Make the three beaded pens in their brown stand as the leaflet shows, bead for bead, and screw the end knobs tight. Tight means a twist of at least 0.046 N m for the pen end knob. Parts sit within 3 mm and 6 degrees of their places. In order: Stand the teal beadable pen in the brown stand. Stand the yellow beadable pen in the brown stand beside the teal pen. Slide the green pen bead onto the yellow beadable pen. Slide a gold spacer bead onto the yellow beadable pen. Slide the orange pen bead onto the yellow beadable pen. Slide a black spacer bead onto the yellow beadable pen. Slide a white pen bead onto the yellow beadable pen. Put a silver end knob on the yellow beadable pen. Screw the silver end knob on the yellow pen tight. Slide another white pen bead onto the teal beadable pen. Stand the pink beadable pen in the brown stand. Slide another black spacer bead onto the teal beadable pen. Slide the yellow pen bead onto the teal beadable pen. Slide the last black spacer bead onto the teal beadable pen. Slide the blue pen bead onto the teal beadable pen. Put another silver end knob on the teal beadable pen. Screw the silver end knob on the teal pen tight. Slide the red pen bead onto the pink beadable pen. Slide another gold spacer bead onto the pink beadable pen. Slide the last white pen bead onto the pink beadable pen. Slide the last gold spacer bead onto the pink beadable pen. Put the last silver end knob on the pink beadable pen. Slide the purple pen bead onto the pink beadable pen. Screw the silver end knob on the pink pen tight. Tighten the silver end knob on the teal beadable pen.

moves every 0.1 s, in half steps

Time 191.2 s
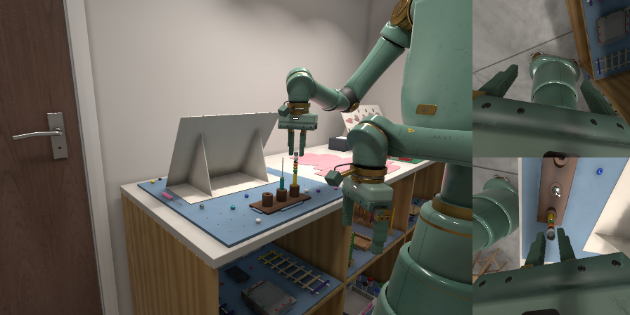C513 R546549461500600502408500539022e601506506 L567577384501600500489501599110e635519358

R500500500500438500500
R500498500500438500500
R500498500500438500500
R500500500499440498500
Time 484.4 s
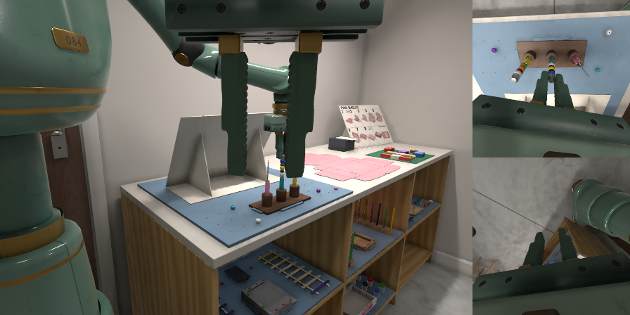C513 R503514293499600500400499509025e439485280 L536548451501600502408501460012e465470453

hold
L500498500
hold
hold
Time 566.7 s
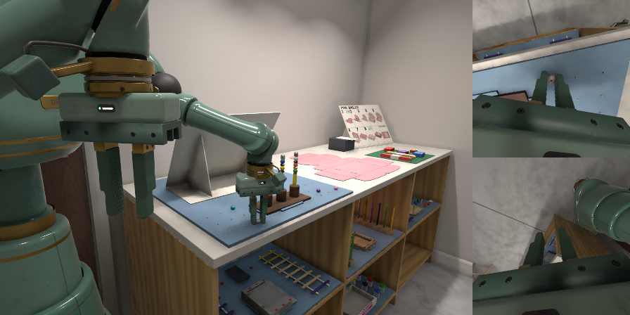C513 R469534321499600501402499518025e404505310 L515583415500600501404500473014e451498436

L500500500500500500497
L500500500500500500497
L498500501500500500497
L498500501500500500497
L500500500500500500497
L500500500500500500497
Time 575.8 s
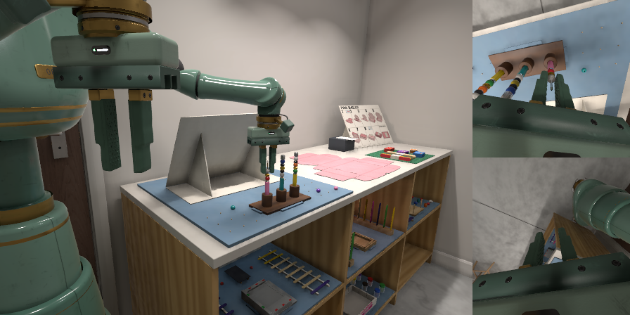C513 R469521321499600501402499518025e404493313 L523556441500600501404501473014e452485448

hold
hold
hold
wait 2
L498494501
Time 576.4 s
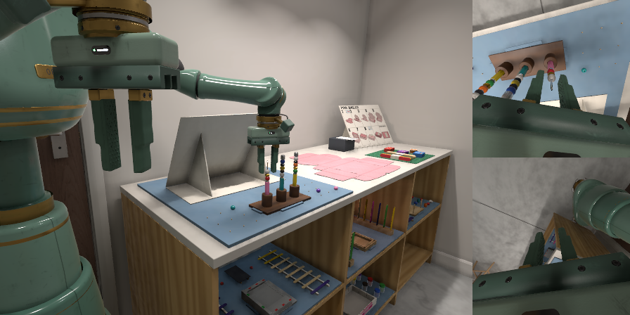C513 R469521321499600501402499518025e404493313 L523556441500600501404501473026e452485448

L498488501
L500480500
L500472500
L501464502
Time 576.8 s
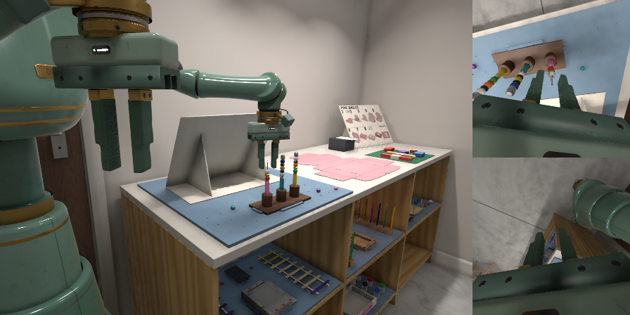C513 R469521321499600501402499518025e404493313 L524552441501600501404501473026e451486448

L501458502
L503454509
L507448519500500500503
L514440533
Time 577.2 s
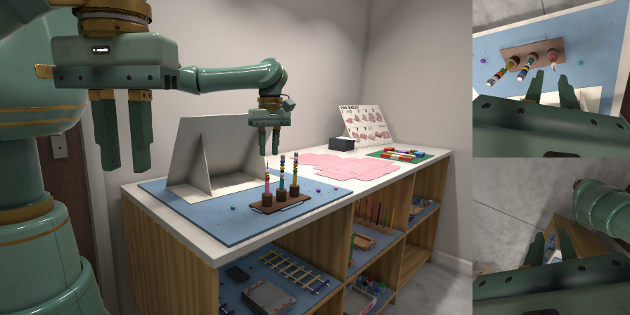C513 R469521321499600501402499518025e404493313 L524542443501600501404501473029e450486448

L520436546501500502497
L524436557501502502500
L523436564500506500500
L519446565502514499500
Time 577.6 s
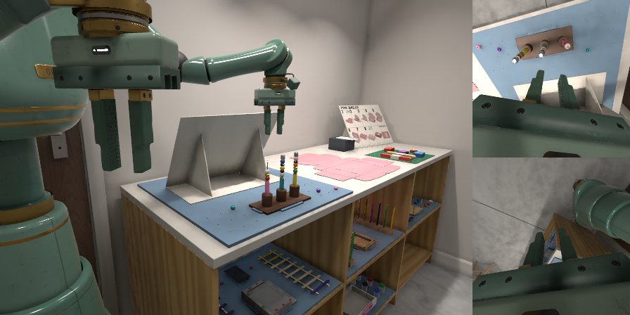C513 R469521321499600501402499518025e404493313 L529528454501600501403501475026e456481452

L514456563506522500500
L509466561508528499500
L509472561508532499503
L508476559508534497500
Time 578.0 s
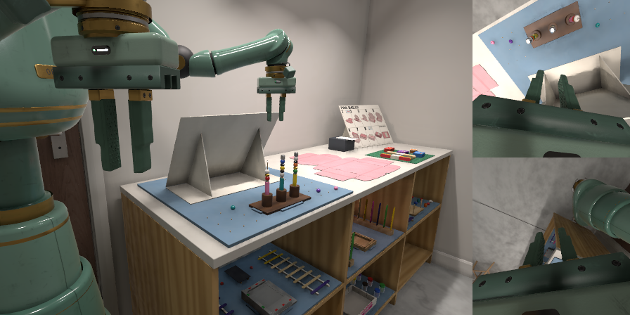C513 R469521321499600501402499518025e404493313 L532521467502600505400502495029e458477459

L508476559508536497497
L506476559508536499500
L506476559508536499497
L506476559508536497500
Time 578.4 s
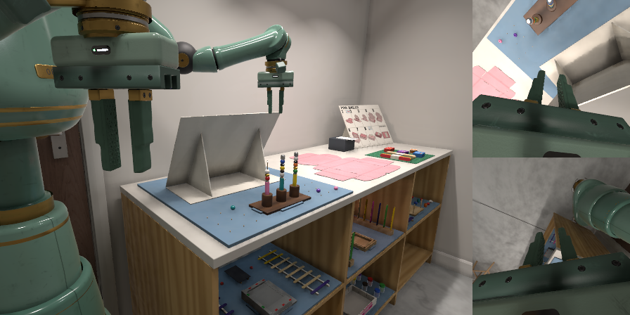C513 R469521321499600501402499518025e404493313 L533516480505599510403502522023e459474468

L508476559508534497500
L508476559508536497500
L506476559508534497500
L501478561506532500500
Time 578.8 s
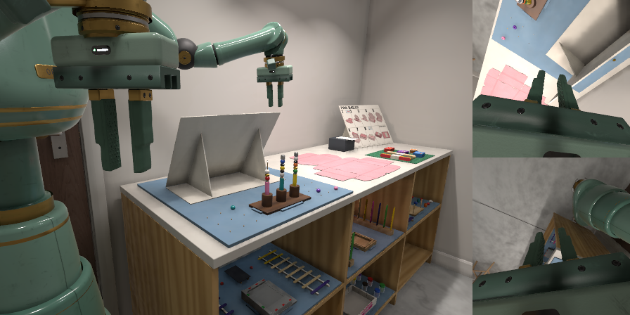C513 R469521321499600501402499518025e404493313 L535511492509599514412502547023e458470476

L494480566506528500500
L484484576504520499500
L476492583501510497500
L467500588501504497500
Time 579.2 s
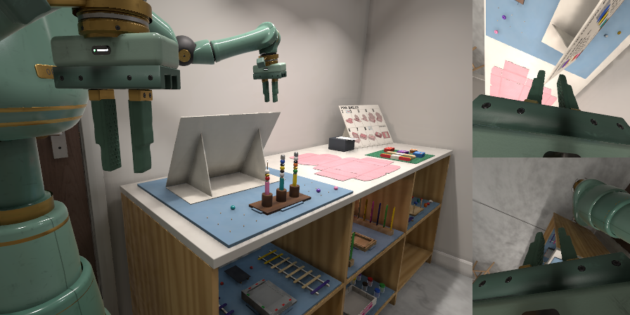C513 R469521321499600501402499518025e404493313 L532508508512598515420501560023e455466485

L459510589
L455522582
L455534571
L454550557
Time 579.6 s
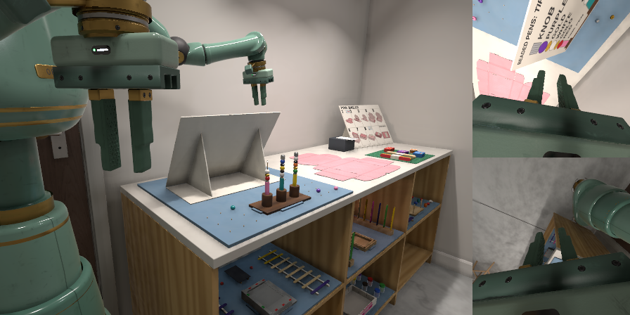C513 R469521321499600501402499518025e404493313 L523512525513598515420501561023e447466494

L451564547
L448574540
L446578534
L450574526
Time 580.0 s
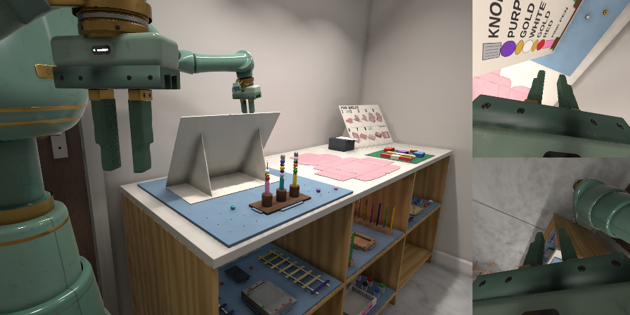C513 R469521321499600501402499518025e404493313 L512528534512598515420501560023e438469498

L457564522
L467546514
L481526507
L491510503
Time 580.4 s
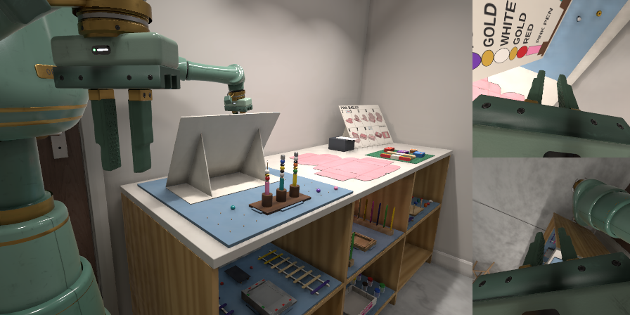C513 R469521321499600501402499518025e404493313 L505538538513598515420501560023e433472498

hold
hold
hold
L494506500
L483516500
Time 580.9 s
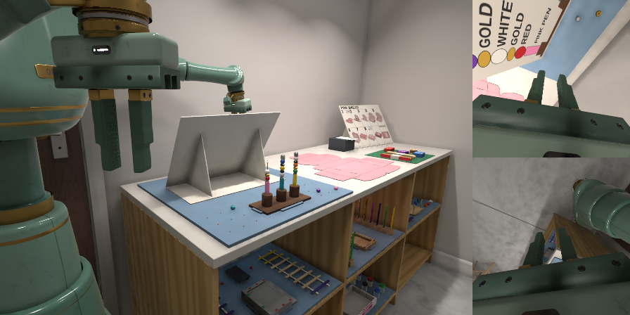C513 R469521321499600500402499518025e404493313 L504539538513598515420501560023e433472499

L470536498e478520493
L459552498
L446570498
L438578499
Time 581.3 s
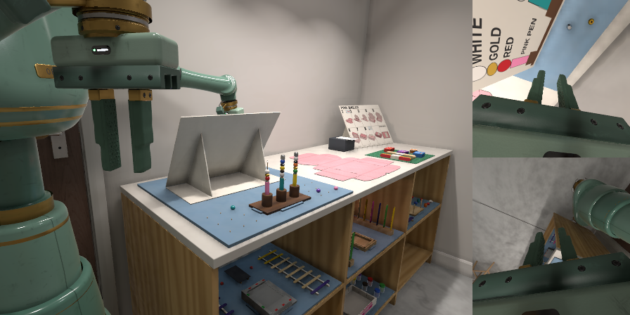C513 R469521321499600501402499518025e404493313 L496550537513598515420501560023e427477497

L435576497
L437570495
L442562493
L447554493
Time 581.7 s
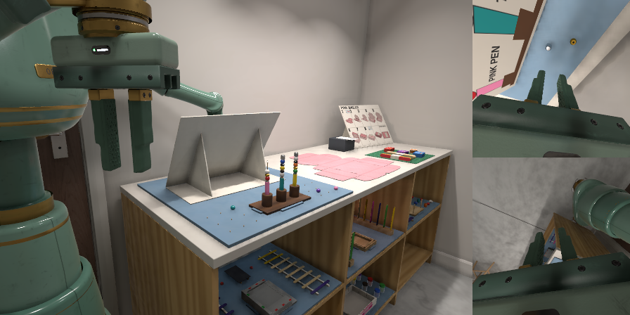C513 R469521321499600501402499518025e404493313 L483566536513598515420501560023e418481496

L452546491
L456542490
L468534492
L477528495
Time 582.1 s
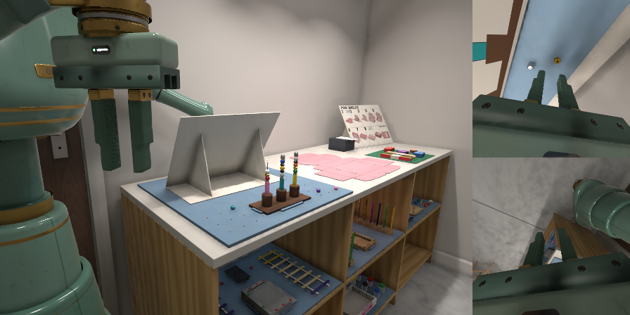C513 R469521321499600501402499518025e404493313 L474575535513598515420501560023e413484494

L486522496
L491514499
L496508499
L496504499
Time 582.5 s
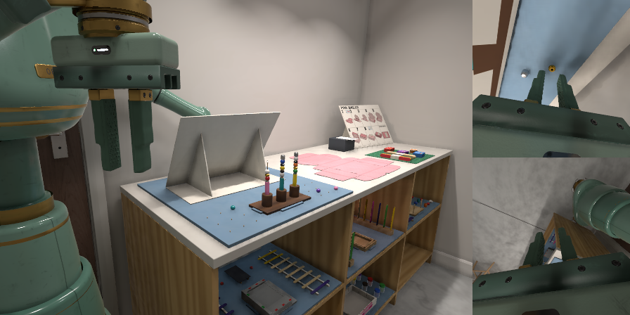C513 R469521321499600500402499518025e404493313 L471578534513598515420501560023e414484493

L498502501
hold
hold
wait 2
L500506500
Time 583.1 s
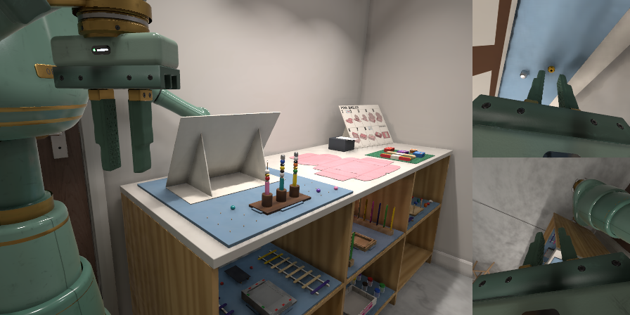C513 R469521321499600500402499518025e404493313 L471579534513598515420501560023e414484493

L502514499
L501518497
L500516500
L500508500
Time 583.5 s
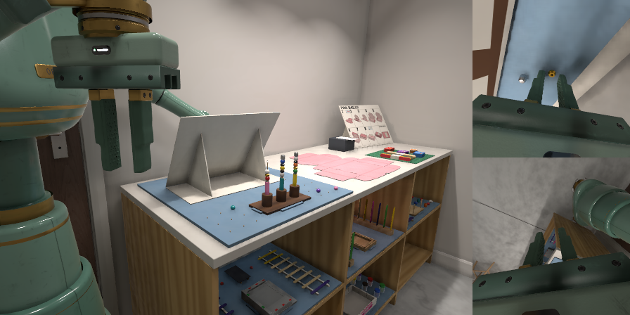C513 R469521321499600500402499518025e404493313 L471582534513598515420501560023e418485491

L500502500
hold
hold
L500500500500502500497
L500500500500502500497
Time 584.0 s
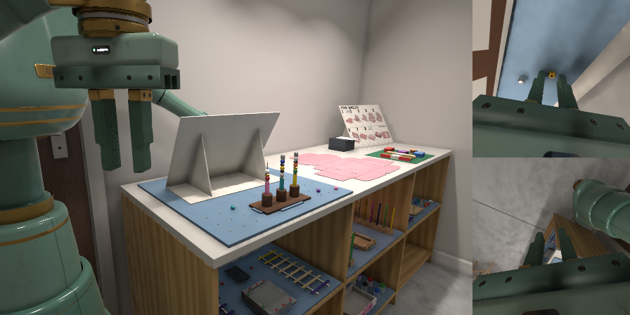C513 R469521321499600500402499518025e404493313 L471583534513598515420501561022e418485491

L500498500500500500497
hold
L498498501500500500497
hold
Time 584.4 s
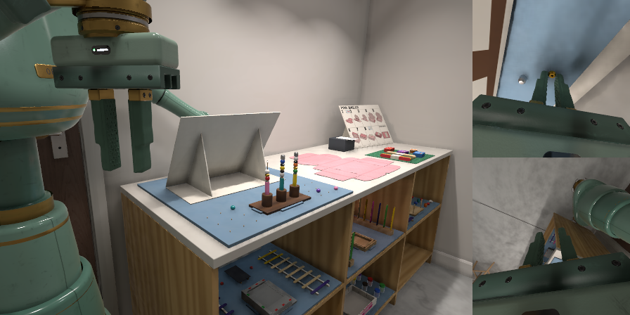C513 R469521321499600501402499518025e404493313 L471583534513598515421501561014e418485491

L500500500500500500497
hold
L499500498500500500497
L499500498500500500497
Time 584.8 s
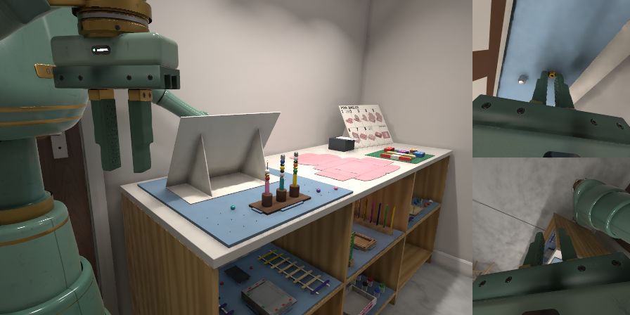C513 R469521321499600501402499518025e404493313 L472583534513598515421501561013e418485491

L498500501500500500497
L498500501500500500497
L500500500500500500497
L500500500500500500497
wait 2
L500500500500500500514
L500500500500500500504
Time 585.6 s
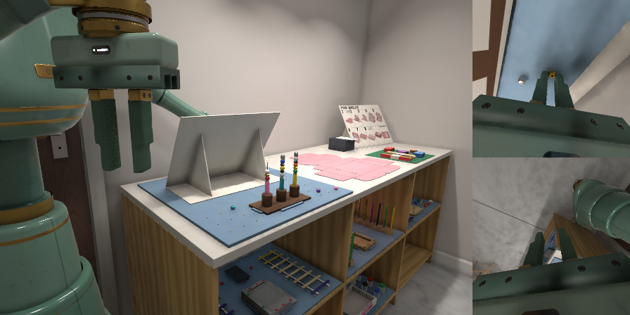C513 R469521321499600501402499518025e404493313 L471583534513598515421501561015e418485491

hold
hold
hold
L500502500
hold
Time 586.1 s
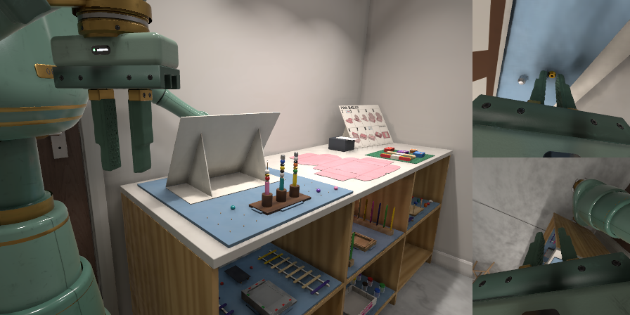C513 R469521321499600501402499518025e404493313 L471583534513598515421501561017e419485491

hold
hold
L500500500500500500497
L500500500500500500497
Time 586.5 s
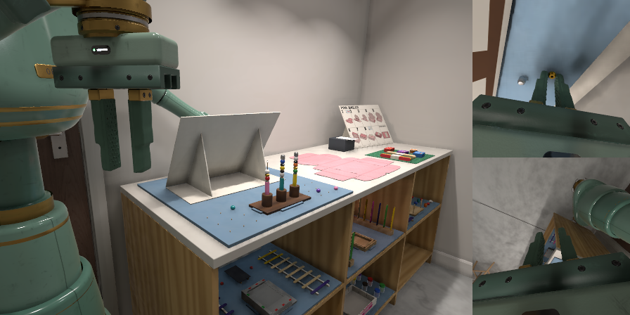C513 R469521321499600501402499518025e404493313 L472583534513598515421501561014e419485491

L500498500500500500497
hold
L498500501500500500497
L498500501500500500497
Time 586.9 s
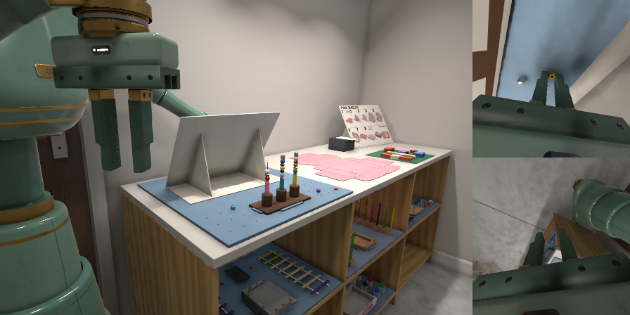C513 R469521321499600501402499518025e404493313 L471583534512598515421501561013e419485491

L500500500500500500497
L500498500500500500497
L500498500500500500497
L500500500500500500497
L499500498500500500497
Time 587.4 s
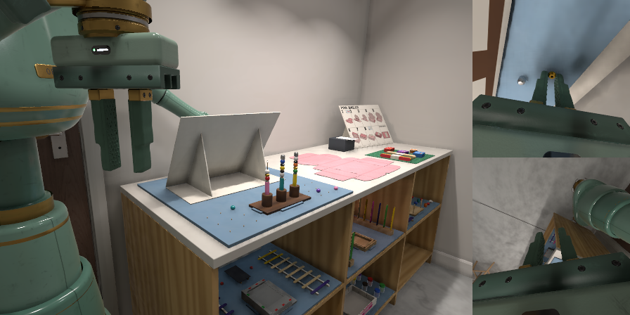C513 R469521321499600500402499518025e404493313 L471583534512598515421501561013e419485491

L499500498500500500497
L500500500500500500497
L500498500500500500497
L500498500500500500497
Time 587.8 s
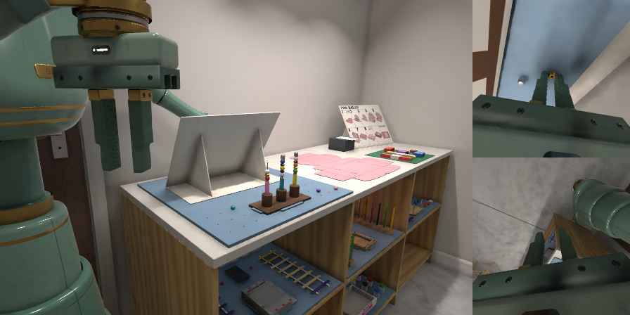C513 R469521321499600501402499518025e404493313 L472583534512598515421501561013e419485491

hold
hold
L500496500
L503488501
L505478502
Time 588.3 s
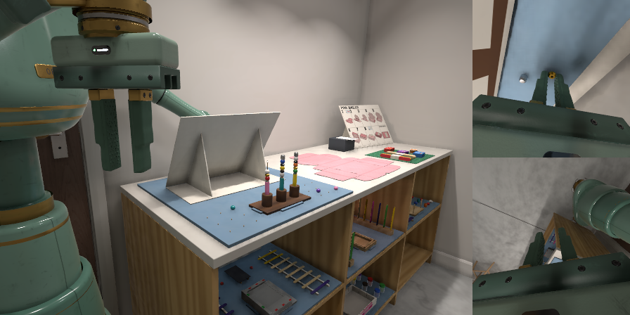C513 R469521321499600501402499518025e404493313 L472581535512598515421500561013e418485491

L514466504
L525458506
L535450509
L546442509
